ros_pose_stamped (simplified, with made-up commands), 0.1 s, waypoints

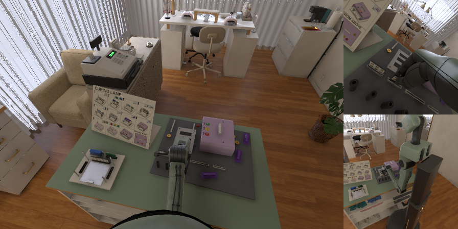R 577 -129 69, 6 -2 -100, 92 -38 7, 0, tips 19 46 149, 31 63 151, 8 65 149, -14 50 69. Base. Camera 110 -13 867, 69 -11 -72, -16 -99 0
pose: {position: {x: 0.5766, y: -0.1292, z: 0.0688}, orientation: {x: 0.830, y: 0.556, z: 0.020, w: 0.028}}
gripper: {position: 0.0000}
thumb: {thumb_x: 0.0190, thumb_y: 0.0457, thumb_z: 0.1488}
index: {index_x: 0.0306, index_y: 0.0625, index_z: 0.1508}
middle: {middle_x: 0.0076, middle_y: 0.0650, middle_z: 0.1492}
ring: {ring_x: -0.0135, ring_y: 0.0498, ring_z: 0.0694}
base: {forward: 0.0000, left: 0.0000, turn_left: 0.000}

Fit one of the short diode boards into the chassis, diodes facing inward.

pose: {position: {x: 0.5771, y: -0.1262, z: 0.0857}, orientation: {x: 0.830, y: 0.556, z: 0.020, w: 0.028}}
thumb: {thumb_x: 0.0212, thumb_y: 0.0618, thumb_z: 0.1428}
index: {index_x: 0.0290, index_y: 0.0537, index_z: 0.1466}
middle: {middle_x: 0.0071, middle_y: 0.0577, middle_z: 0.1457}
ring: {ring_x: -0.0135, ring_y: 0.0504, ring_z: 0.0681}
base: {forward: 0.0001, left: 0.0000, turn_left: 0.000}
